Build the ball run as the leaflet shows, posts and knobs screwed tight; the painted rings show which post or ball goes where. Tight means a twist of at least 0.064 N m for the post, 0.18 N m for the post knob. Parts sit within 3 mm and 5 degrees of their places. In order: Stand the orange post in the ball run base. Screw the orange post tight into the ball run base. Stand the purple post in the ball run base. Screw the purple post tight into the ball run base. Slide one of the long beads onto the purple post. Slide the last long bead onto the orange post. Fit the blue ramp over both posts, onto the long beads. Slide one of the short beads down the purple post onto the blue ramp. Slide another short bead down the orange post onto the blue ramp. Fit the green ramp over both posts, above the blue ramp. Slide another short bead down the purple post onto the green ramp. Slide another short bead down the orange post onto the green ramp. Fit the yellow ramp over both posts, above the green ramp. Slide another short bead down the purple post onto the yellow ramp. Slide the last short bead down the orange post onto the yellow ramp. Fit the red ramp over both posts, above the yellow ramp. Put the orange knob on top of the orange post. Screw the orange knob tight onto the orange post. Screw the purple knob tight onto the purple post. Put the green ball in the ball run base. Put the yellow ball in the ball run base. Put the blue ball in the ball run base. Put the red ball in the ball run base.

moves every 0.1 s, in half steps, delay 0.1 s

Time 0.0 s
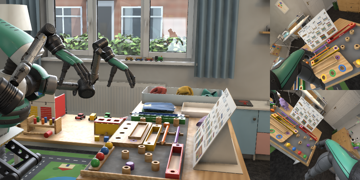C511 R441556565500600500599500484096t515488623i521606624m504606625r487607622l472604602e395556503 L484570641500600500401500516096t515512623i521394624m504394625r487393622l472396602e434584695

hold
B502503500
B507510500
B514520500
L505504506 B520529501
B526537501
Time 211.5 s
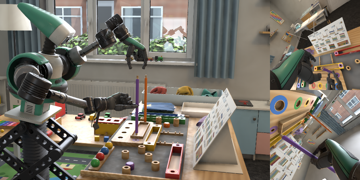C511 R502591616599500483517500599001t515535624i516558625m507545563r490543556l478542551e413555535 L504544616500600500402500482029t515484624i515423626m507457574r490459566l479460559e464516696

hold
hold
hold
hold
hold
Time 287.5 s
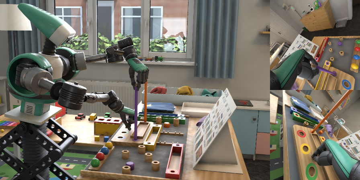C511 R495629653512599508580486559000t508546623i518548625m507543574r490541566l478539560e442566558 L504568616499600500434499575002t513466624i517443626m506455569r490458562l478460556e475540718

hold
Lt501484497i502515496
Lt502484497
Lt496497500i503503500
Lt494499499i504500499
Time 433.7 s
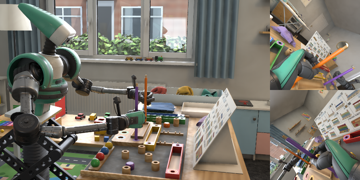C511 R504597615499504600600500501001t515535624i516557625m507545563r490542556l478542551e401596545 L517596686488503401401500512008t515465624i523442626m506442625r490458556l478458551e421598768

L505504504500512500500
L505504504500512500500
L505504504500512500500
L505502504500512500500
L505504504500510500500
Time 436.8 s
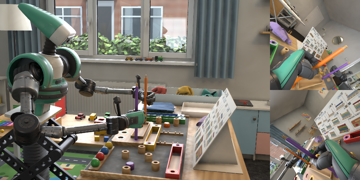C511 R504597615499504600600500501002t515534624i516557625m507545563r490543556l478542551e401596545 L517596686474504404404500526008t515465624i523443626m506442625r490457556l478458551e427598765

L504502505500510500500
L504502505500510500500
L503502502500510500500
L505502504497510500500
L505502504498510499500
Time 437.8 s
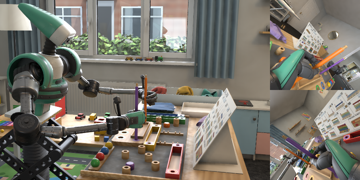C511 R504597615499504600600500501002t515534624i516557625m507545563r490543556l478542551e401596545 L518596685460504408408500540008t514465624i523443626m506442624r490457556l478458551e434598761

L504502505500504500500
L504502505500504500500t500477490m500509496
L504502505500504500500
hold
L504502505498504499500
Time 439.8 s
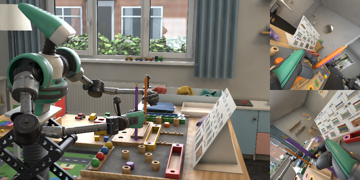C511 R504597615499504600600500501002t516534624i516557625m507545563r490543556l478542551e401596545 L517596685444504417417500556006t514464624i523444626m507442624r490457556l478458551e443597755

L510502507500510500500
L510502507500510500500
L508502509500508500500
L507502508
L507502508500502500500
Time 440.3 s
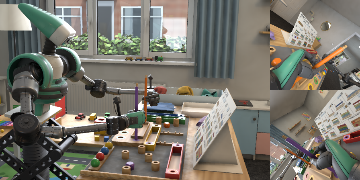C511 R504597615499504600600500501002t516534624i516557625m507545563r490543556l478542551e401596545 L517596685438503421421500562006t514464624i523444626m507442624r490457556l478458551e447597752

hold
hold
R500500503500504500500
R500500503500508500500
R500500503500510500500
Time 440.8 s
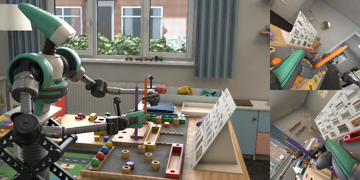C511 R504597615501503600600500499002t516534624i516557625m507545563r490543556l478542551e399596545 L517596685437503422422500563006t514464624i523444626m507442624r490457556l478458551e447596752

R500500503500510500500
R500502503500508500500
R502502501499508502500 Lt503478491m498510496
R503502502499510502500
R502502504500510500500
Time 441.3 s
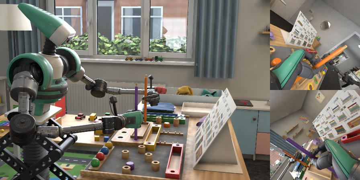C511 R504597615508504600600500492002t516534624i516557625m507545563r490543556l478542551e397596544 L517596685437503422422500563006t514464624i523444626m507442624r490457556l478458551e447596752

R502500504500510500500
R502500504500510500500
R502502504500510500500
R503502502500510500500
R503502502500510500500
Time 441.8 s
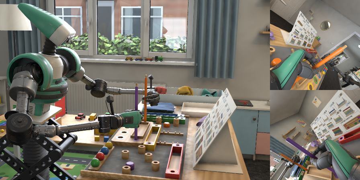C511 R503597615517504598599499483001t516535624i516557625m507545563r490543556l478542551e394595543 L517596685437503422422500563006t514464624i523444626m505443625r490457556l478458551e447596752

R503502502500508500500
R503502502499506502500
R505500504499506502500
R505500504
R503502502500504500500
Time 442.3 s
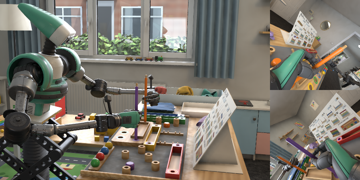C511 R504597615524504597597500476001t516535624i516557625m507545563r490543556l478542551e393594542 L517596685437503422422500563006t514464624i523444626m505443625r490457556l478458551e447596752

hold
R502500504500504500500
hold
R505502504502504501500
R505502504
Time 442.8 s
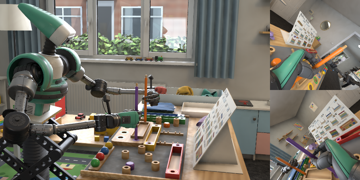C511 R503597615527504596596499473001t516535624i516557626m507545563r490543556l478542551e392594542 L517596685437503422422500563006t514464624i523444626m505443625r490457556l478458551e447596752

R502502504500504500500
hold
R505500504499504502500
R504500505499506502500
R502500504500510500500
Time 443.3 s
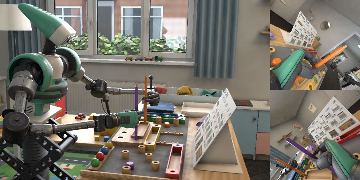C511 R503597615529503596596500471001t516535624i516558626m507545563r490543556l478542551e392593541 L517596685437503422422500563006t514464624i523444626m505443625r490457556l478458551e447596752

R502500504500510500500
R504500505500510500500
R504500505500510500500
R504500505500510500500
R504500505500510500500
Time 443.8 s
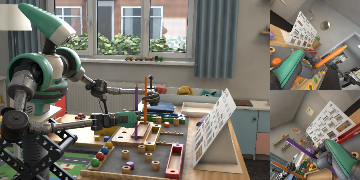C511 R503597615537503593593500463001t516535624i516558626m507545563r490543556l478542551e391592540 L517596685437503422422500563006t514464624i523444626m505443625r490457556l478458551e447596752

R504500505500510500500
R504500505499508502500
hold
R505500506500504500500
hold
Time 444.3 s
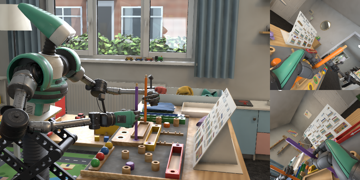C511 R503597615543504590590500457001t516535624i516558626m507545563r490543556l478542551e391590540 L517596685437503422422500563006t514464624i523444626m505443625r490457556l478458551e447596752

R505500504500500500500 L503504502
R506500505499498502500
hold
hold
hold
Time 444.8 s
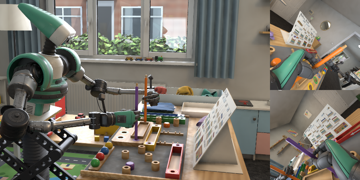C511 R503597615543504590590500457001t516535624i516557626m507545563r490543556l478542551e391590539 L517596685438503422422500562005t514463624i523444626m505443625r490457556l478458551e447597752

hold
hold
hold
Rt503520492i505475488
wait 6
Rt502518494i504479491 Lt502482493i498511495m500508495
Rt501507498i502491497 Lt501492497i499505498m500504498
Rt500499500i500501500 Lt500501500i500499500m500499500
Rt500499500i500501500 Lt500501500i500499500
Rt500499500i499501500 Lt500501500i500498500m500498500
Rt500498500i499502500 L505504504t500502500i500498500m500498500
Rt500496500i499505500m500500501r500500501 Lt500504500i500495500m500496500
Rt500489500i499511499m500501504r500498503l500500503 Lt501510500i500489499m500490500r500501502l500501501
Rt500485500i500515499m500500505r500498506l500499503 Lt501514500i500485499m500486500r500502506l501502505
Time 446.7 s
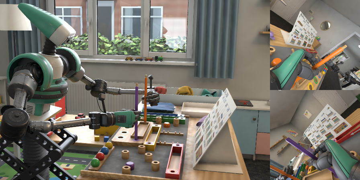C511 R503597615543504590590500457009t515530624i515563626m507545563r490542557l478542551e391590539 L517596685438503422422500562016t514469624i523438626m505438625r490457556l478458551e447596752

Ri500513500m500499504r500499504l501498506 Lt501513500i500486500m501487500r500502504l500502504
Ri500507500m500498507l500499503 Lr500501506l500501506
Rr500500502l500500503 Lr500501505l500501504
Rm500500505l500500502 Lr500501505l501501504
Rr500500502
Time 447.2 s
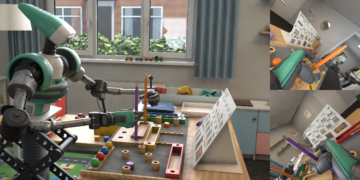C511 R503597615543504590590500457029t515517624i515577625m507543572r490541562l478540557e391590539 L517596685438503422422500562045t515483624i523423626m506423625r490459564l478461558e447597752

Rr500500502
Rr500500502l501500501
Rr500500502
R502500501500496500500l500499501 L506504505i501500500
R501500496500492500500l500499501 L510504510
R499502484500482500500 L517502518
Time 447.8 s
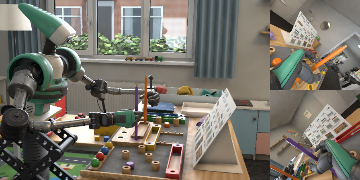C511 R503597615542504591591500458029t515516624i515577625m507544574r490541565l479540559e391590539 L517596685438503422422500562046t515483624i523423626m506423625r490460566l479461560e447596752

R496500475502474501500 L522502524
R500504470499470502500 L529502532
R508504469494468501500 L532506537503500500500
R517504470493466500500 L533510532509498494500
R522506474492466501500 L527516520517496490500
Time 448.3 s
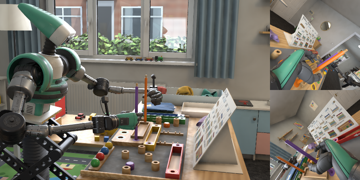C511 R501597608521506598598500479029t515516624i515577625m507544574r490541566l479539560e389595542 L522596692438504422422500562046t515483624i524423626m506423625r490460566l479461560e452593749

R522506474492466501500 L524520515524494485500
R522506474489466502500 L523522512529492482500
R521508476483472500500 L523524512530490483500
R518514479477480498500 L523522512530492483500
R514520481472488497500 L522522514529492482500
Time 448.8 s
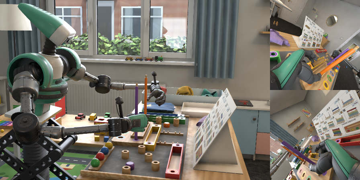C511 R505599600492515598600500508029t515516624i515577625m507544574r490541566l479539560e403595545 L528601695444529422418497557046t515483624i524423626m506423625r490460566l479461560e454589751

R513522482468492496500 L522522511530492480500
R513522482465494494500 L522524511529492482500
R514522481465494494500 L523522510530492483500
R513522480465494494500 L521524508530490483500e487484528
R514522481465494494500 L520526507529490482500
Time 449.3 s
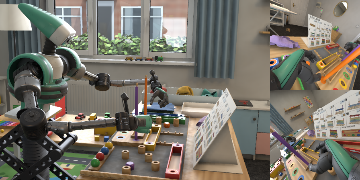C511 R508605595485542589599499517029t515516624i515577625m507544574r490541566l479539560e409590544 L534608698457557430414496551046t515483624i524423626m506423625r490460566l479461560e453586755

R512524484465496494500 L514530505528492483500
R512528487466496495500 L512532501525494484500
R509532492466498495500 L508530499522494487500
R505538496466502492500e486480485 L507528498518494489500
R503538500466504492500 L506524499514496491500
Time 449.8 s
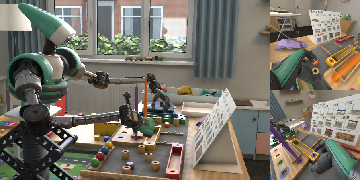C511 R510614589485571569598500521029t515516624i515577625m507544574r490541566l479539560e412585542 L537616699472579445410498544046t515483624i524423626m506423625r490460566l479461560e449584760

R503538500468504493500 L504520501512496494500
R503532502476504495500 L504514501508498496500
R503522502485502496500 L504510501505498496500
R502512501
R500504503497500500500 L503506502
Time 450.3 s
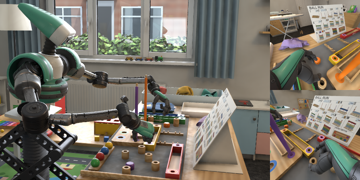C511 R511622588491584553598499519029t515516624i515577625m507544574r490541566l479539560e411584541 L538620699478585452409500541046t515483624i524423626m506423625r490460566l479461560e448584761

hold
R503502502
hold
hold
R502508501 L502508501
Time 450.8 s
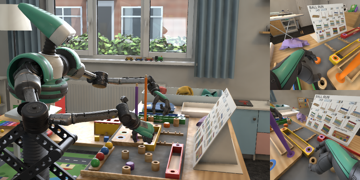C511 R511622588490585552598500519029t515516624i515577625m507544574r490541566l479539560e411583541 L538620699478585452409500541046t515483624i524423626m506423625r490460566l479461560e448584761

R502514501 L500512503
R500524503 L502522501
R500532503 L504530501
R502536501 L503534500
R504534501 L502534501
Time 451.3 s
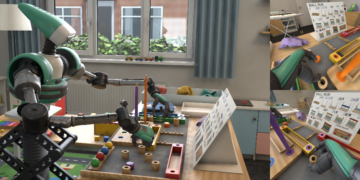C511 R510627588490585552598500519029t515516624i515577625m507544574r490541566l479539560e410585542 L538624699478585452409500541045t515483624i524423626m506423625r490460566l479461560e448585760

R504526501 L500526503
R502518501 L502518504
L503510502
hold
hold
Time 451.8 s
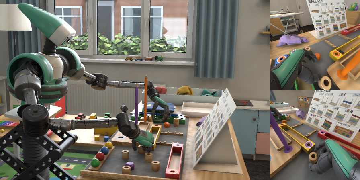C511 R510631588490585552598500519029t515516624i515577625m507544574r490541566l479539560e410587543 L537628699478585452409500541045t515483624i524423626m506423625r490460566l479461560e447587760

L503504502
Rt500502500i500498500 Lt500498500i500503500m500502500
Rt500505500i500495500 Lt500496500i500505500m500505500
Lt500496500i500506500
Rt500504500i500496500 Lt500496500i500506500m500505500
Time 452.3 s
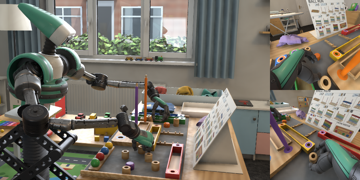C511 R510631588490585552598500519025t515519624i515574625m507544574r490541566l479539560e410587543 L537628699478585452409500541039t515481624i524426626m506426625r490460566l479461560e447587760

Rt500503500i500496500 Lt500497500i500506500m500504500
Rt500503500i500496500 Lt500497500i500506500m500504500
Rt500503500i500496500 Lt500497500i500506500m500504500
Rt500503500i500496500 Lt500496500i500506500m500504500
Rt500503500i500496500 Li500506500m500505500
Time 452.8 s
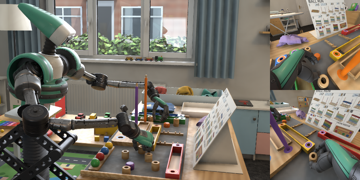C511 R510631588490585552598500519017t515524624i515568625m507544574r490541566l479539560e410587543 L537628699478585452409500541025t515475624i524437626m506433625r490460566l479461560e447587760

Rt500503500i500495500 Lt500496500i500506500m500505500
Rt500501500i500498500 Lt500496500i500506499m500505500
Rt500505499i501494498m500500498r500500499l500500499 Lt500496500i499506499m500505500
Rt500510498i501490497m500500497r500500497l501500497 Lt500496500i499505500m500505500
Rt500511497m500500497 Lt500496500i500504500m500505500
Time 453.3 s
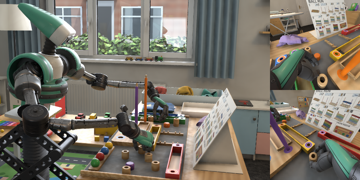C511 R510631588490585552598500519015t515525624i515565625m507544573r490540564l479539559e410587543 L537628699478585452409500541011t515470624i524446625m506441625r490460566l479461560e447587760

Rt501512497i502490497m500500497r500500497l501501497 Lt500496500i500504500m500505500
Rm500500497r500500497l501500497 Lt500496500m500505500
Rt501511498i502489497m500500497l500500498 Lt500496500m500505500
Rm500500497r500500497l500500498 Lt500495500
Lt500495500
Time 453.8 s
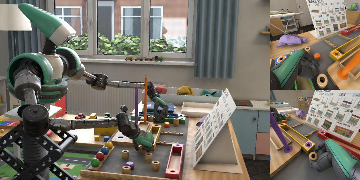C511 R510631588490585552598500519014t515526624i516565625m507544568r490540561l479539555e410587543 L537628699478585452409500541000t515464624i524450625m506448625r490460566l479461560e447587760

Rm500500497r500501497l500501498 Lt500495500
Lt499495500
Rm500500497r500501498l500501498 Lt500498499i500501499m500502499
Lt500493498i499504499m500504499r500499498l500499499
Lt501489496i498506498m499506497r500500497l500500497
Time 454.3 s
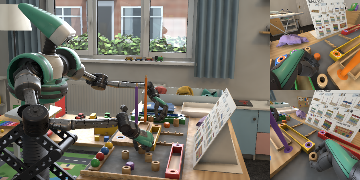C511 R510631588490585552598500519014t515526624i516565625m507544564r490541557l478541552e410587543 L537628699478585452409500541000t515460624i524449625m507450625r490460566l479461560e447587760

Rm500501499r500501499l500501499 Lt501489496r500500497l501500497
L503502502i499505498l501500498
L503494502t501498498i500497500m500497499l500499500
L502484504t500513501i501485502m501486501r500500502l500500501
L499468504t500520502i501481501m501474503l500500502
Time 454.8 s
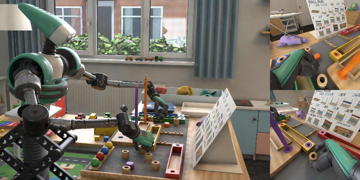C511 R510631588490585552598500519015t515526624i516565625m507545563r490542556l478542551e410587543 L537626699478585452409500541000t515460623i524446626m506446624r490460563l479461557e447587760

L496458505500504500500t500521501i500483500m500480501r500500502l500500502
L488472506500516500500i500487499m500488499r500500502l500500502
L481492508500528500500
R503504502 L478504509500534500500
L477506510500534500500
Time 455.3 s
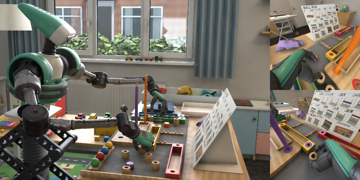C511 R510631588490585552598500519015t515526624i516565625m507545563r490542556l478542551e410587543 L532620700471585456417500556040t515480624i524425626m507425625r490460566l479461560e448585761

L477506510499532502500
L478506509499530502500
Rt502511497r500501500 L485506506500522500500
L492504507500514500500
hold
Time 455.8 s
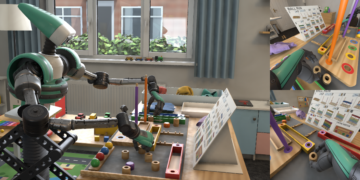C511 R510631588490585552598500519015t516526624i516565625m507545563r490543556l478542551e411587543 L527621702462585463431500572041t515481624i524425626m507425625r490460566l479461560e450585759

hold
hold
L504508501502502501500
L504512501
L503520502
L500528503
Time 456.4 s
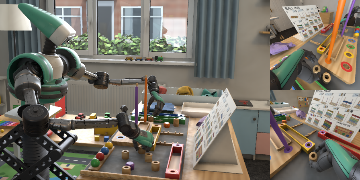C511 R510632588490585552598500519015t516526624i516565625m507545563r490543556l478542551e410587543 L527621702461585465433500574041t515481624i524425626m507425625r490460566l479461560e451585758

L500530503e492502507
L503528502
L505520504
L503514502
hold
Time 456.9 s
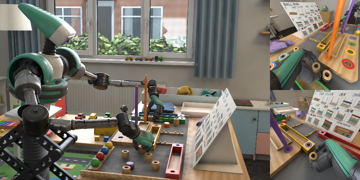C511 R510632588490585552598500519015t516526624i516565625m507545563r490543556l478542551e411587543 L526627703461585465433500574041t515481624i524425626m507425625r490460566l479461560e450586758

hold
L504504501
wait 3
Lt500495500i500506500m500505500
hold
Lt500495500i500506500m500505500
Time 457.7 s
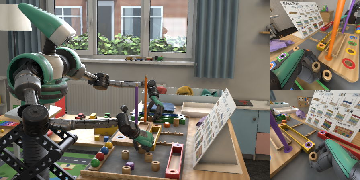C511 R510632588490585552598500519015t516526624i516565625m507545563r490543556l478542551e411587543 L526628703461585465433500574036t515478624i524428626m507427625r490460566l479461560e450586757

L503504502t500496500i499506500m500505500
Lt500496500i500506500m500505500
Lt500496500i500506500m500505500
Lt500498500i500502500m500501500
Lt500494499i499503499m500502499r500500498l500500499
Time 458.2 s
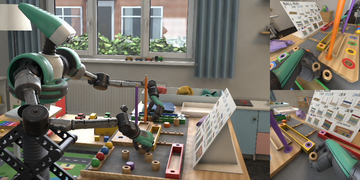C511 R510631588490585552598500519015t516526624i516565625m507545563r490543556l478542551e411587543 L526628703461585465433500574026t515475625i524435626m507433626r490460566l479461560e450586757

Lt501489497i499505498m499503498r500500497l500500497
Lt501488497m499504498
Lt501487497i499507498m500506498r500500497l501500497
Lt501489497r500500497
Lr500500497l501500498
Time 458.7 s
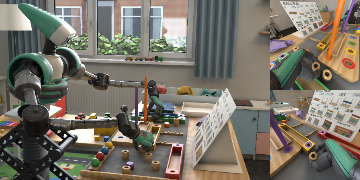C511 R510632588490585552598500519015t516526624i516565625m507545563r490543556l478542551e411587543 L526628703461585465433500574024t516473624i524435626m506433625r490460563l479461557e450586757

Rt500511498i501490498 Lr500500497l500500498
hold
Lr500499497l500500498
hold
R502502501 L503496502
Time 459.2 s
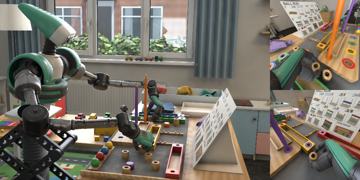C511 R510631588491585552598499519014t516526624i515566625m507545563r490543556l478542551e411587543 L526628703461585465433500574024t516473624i524436626m507433625r491460558l479461553e450586757

R502498501 L503484502t501488497r499499499l500499499
R502492501 L504462501
R503482502 L504436501499498502500
R502474501 L506418502499494502500r500499499l500499499
R502466501 L509412502500490500500
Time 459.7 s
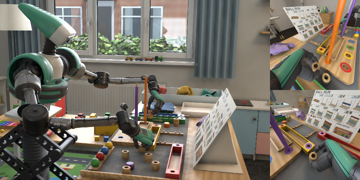C511 R510628588491585552598499519014t516526624i515566626m507545563r490543556l478542551e410586542 L526617702461585464432500573023t515473624i524436626m507433625r490459557l479460552e451584759

R502460501 L510410500500488500500
R500452503499502502500 L510410497500488500500e502464517
R499444502499504502500 L510410497499488502500
R496434502500506500500 L507408498499486502500
R495426504500506500500 L508406499500486500500
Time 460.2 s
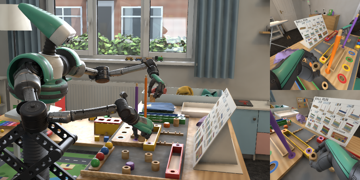C511 R510615588491585552599500516014t516526624i515566626m507545563r490543556l478542551e410582540 L528593701465585460424500565023t515473624i524436626m507433625r490458556l479459551e451576762

R494422505500506500500e484464481 L511402498500486500500
R495416504500508500500 L509404492499488502500
R496416505500510503500 L503410482499488502500
R498418506500508503500 L496418469500490500500
R498424506500506500500 L491420456500490500500
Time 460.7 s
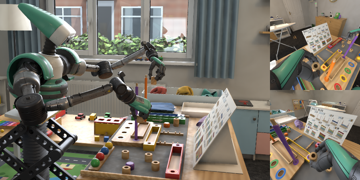C511 R508594589495585553600500509014t516526624i515566626m507545563r490543556l478542551e409575537 L529567698470585456417499555023t515473624i524436626m507433625r490458556l479459551e455568761

R498432506500506500500 L489422447500492500500
R498440506500506500500 L489424444498492499500
R498450503500506500500 L487442438500492500500e522470477
R496458502 L482468427500494500500
R499464502499504502500 L478490416500494500500
